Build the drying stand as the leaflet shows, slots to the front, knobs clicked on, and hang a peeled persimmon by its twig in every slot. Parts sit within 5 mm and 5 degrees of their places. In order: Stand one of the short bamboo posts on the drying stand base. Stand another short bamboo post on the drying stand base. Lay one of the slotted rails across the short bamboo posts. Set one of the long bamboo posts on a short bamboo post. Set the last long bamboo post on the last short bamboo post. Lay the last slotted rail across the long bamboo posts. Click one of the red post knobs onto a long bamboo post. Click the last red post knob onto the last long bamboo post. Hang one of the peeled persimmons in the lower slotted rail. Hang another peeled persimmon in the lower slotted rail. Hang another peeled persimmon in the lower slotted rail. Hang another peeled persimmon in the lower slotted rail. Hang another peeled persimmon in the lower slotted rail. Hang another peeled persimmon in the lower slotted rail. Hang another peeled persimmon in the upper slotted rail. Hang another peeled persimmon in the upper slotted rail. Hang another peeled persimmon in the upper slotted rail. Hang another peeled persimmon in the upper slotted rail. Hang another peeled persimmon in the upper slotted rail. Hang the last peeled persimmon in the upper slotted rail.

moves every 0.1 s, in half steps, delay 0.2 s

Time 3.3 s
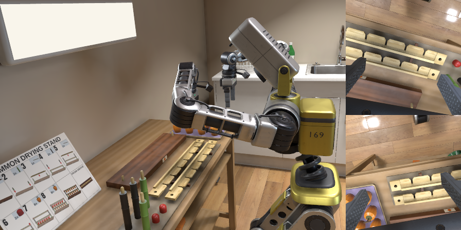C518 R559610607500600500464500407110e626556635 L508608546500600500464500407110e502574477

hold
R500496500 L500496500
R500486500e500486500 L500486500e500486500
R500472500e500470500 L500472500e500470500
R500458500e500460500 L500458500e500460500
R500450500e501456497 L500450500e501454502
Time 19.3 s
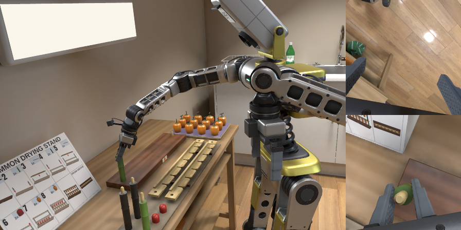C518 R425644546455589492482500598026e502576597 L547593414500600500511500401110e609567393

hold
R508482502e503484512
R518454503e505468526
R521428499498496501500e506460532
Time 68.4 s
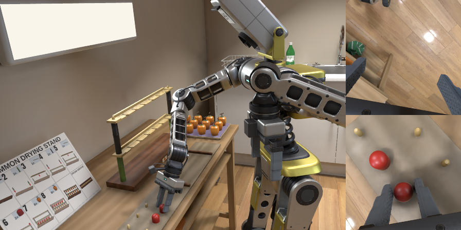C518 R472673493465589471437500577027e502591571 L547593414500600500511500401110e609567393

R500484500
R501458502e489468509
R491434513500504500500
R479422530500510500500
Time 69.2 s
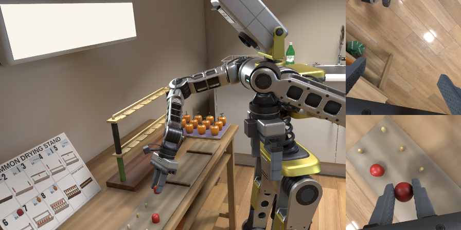C518 R467654500463589474443500582027e499580579 L547593414500600500511500401110e609567393

R463408553502516499500
R463410553500516500500
R463410553500516500500
R461410554500516500500
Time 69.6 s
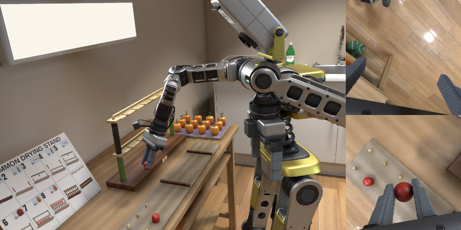C518 R458631513460589479454500589027e500565592 L547593414500600500511500401110e609567393

R460412557500516500500
R458416560500516500500
R456420561500516500500e516460528
R456422564502516499500
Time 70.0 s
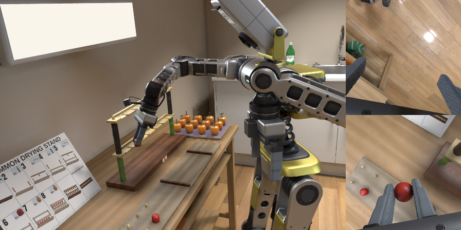C518 R451614523458589483464501593027e502558598 L547593414500600500511500401110e609567393

R453424568503516501500
R450430570501516502500
R452440566500514500500
R460454557500510500500
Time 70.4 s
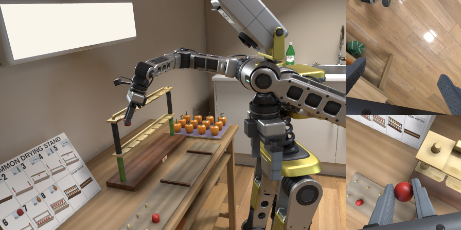C518 R441597538456589489475500597027e505550603 L547593414500600500511500401110e609567393

R474472538500508500500
R489488516
hold
hold
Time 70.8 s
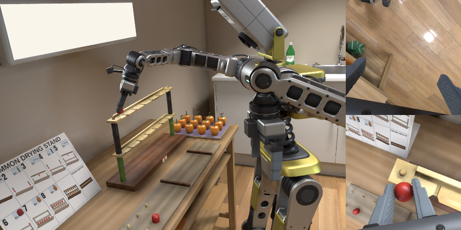C518 R434589548456589492482500598027e507548606 L547593414500600500511500401110e609567393

hold
R478508495
R457514489
R462518489
R477518494
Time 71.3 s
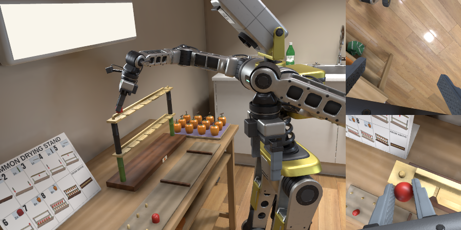C518 R432589548456589492482500598027e506548604 L547593414500600500511500401110e609567393

R490518499
R498520501
R500518500
R500516500
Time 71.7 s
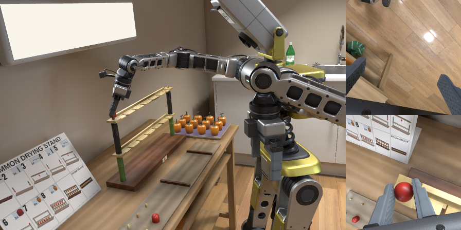C518 R426594547456589492482500598027e503550600 L547593414500600500511500401110e609567393

R500516500
R500520500500500500500
hold
hold
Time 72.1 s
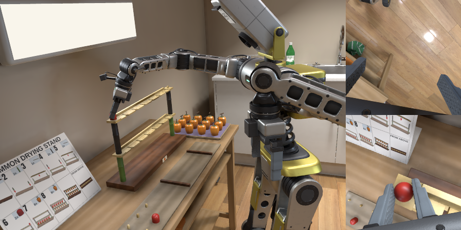C518 R426595547455589492482500598027e503551600 L547593414500600500511500401110e609567393

hold
R500510500
R501500502
R498492501
R500486500
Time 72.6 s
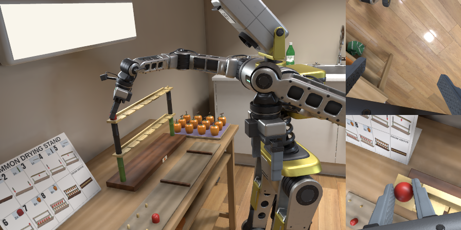C518 R426595546454589492482500598027e504551601 L547593414500600500511500401110e609567393

hold
hold
hold
R500506500
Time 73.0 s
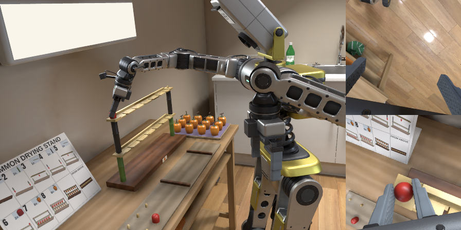C518 R426594547455589492482500598027e504550600 L547593414500600500511500401110e609567393

R500512500
R500510500
hold
hold
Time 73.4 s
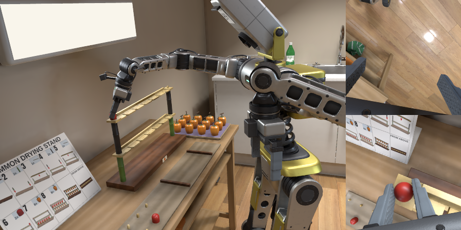C518 R426595547455589492482500598027e503551600 L547593414500600500511500401110e609567393

R500502500500500500521
hold
hold
hold
R507486503
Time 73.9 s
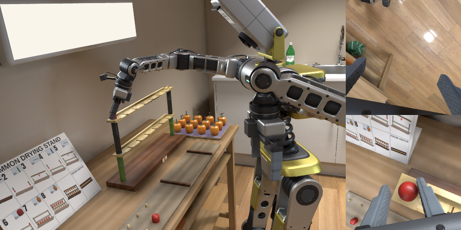C518 R426595546455589492482500598048e503551600 L547593414500600500511500401110e609567393

R518462503
R532456494500498500500
R543478477500494500500e509480511
R551504460500490500500
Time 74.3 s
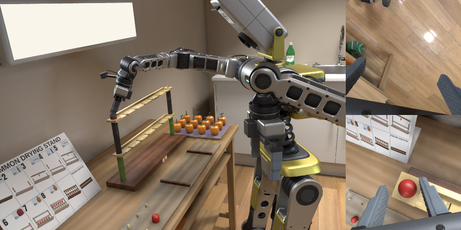C518 R428592547455589492482500598048e504549601 L546593414500600500511500401110e609567393

R562526446500488500500
R565542434500486500500
R557556430499486498500
R548566426499486498500
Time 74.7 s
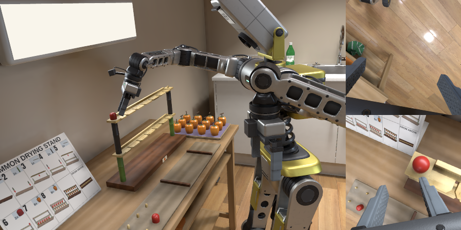C518 R439591539455589489476500597048e506547603 L547593414500600500511500401110e609568392

R539572427500482500500
R536576430500480500500
R531578430500482500500
R527580431500484500500
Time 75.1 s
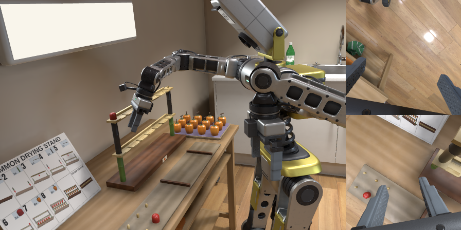C518 R450605523457589484465500594048e502552598 L547593414500600500511500401110e609568393

R525580432500484500500e484536446
R525580432499484498500e488536448
R523580433499484498500e491542442
R523580433500484500500
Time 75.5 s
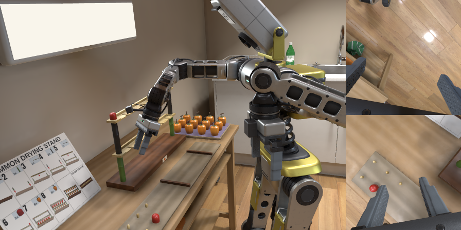C518 R456622508460589479453499588048e499560588 L547593414500600500511500401110e609567393

R525580432498484501500
R525580432498484501500
R523580433500484500500
R520570439500486500500
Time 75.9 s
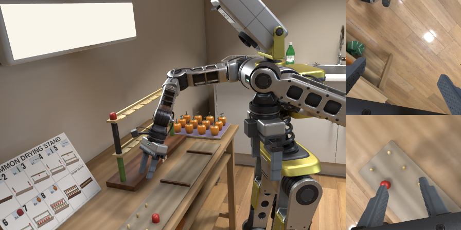C518 R461640493463589474443500582048e497570575 L547593414500600500511500401110e609567393

R516558451498488501500
R511538469498492501500
R506516487
hold
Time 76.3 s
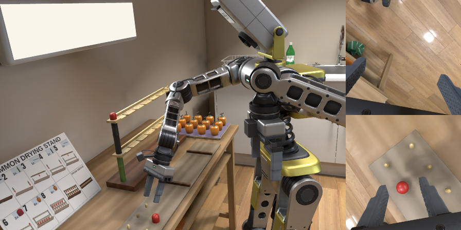C518 R466656479466589470434500575048e500582561 L547593414500600500511500401110e609567393

hold
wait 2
R498498501
hold
hold
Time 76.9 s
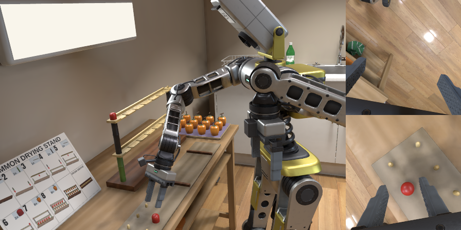C518 R466657479466589469433500575048e501582561 L547593414500600500511500401110e609567393

hold
R500526500
R500550500
R503558501
R501550502
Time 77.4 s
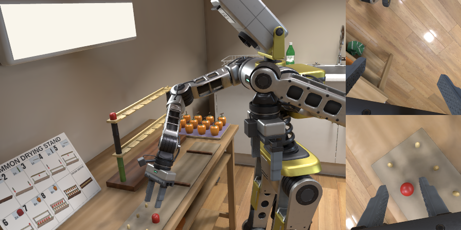C518 R466661479466589469433500575048e502585560 L547593414500600500511500401110e609567393

R500544500
R500538500
R500524500
R500508500
